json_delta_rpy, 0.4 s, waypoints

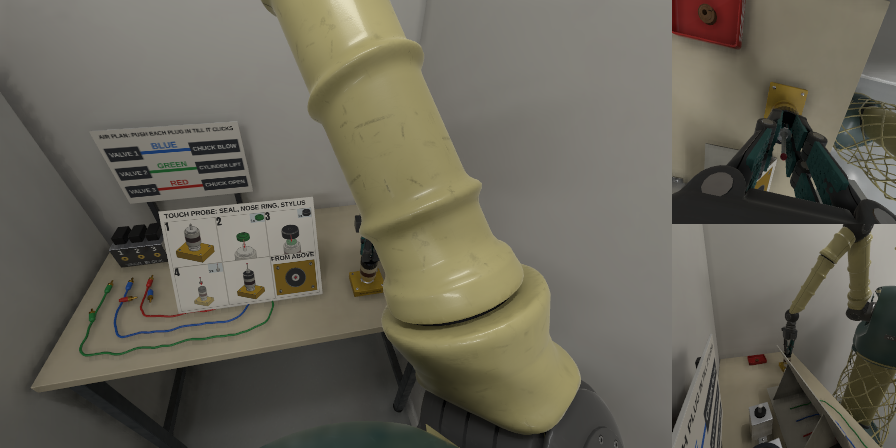R 498 -498 146, 1 0 -100, -84 55 0, 16. Base. Head -40 40. Camera 116 -56 738, 59 -49 -64, -64 -77 0

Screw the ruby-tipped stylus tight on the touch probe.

{"arm": {"position": {"x": 1.0, "y": 0.6, "z": -1.4}, "rotation": {"roll": 0.1, "pitch": 0.5, "yaw": -48.2}, "grip": 0.00}, "base": {"forward": 0.1, "left": 0.1, "turn_left": 0.0}, "head": {"pan": 0.2, "tilt": -0.1}}
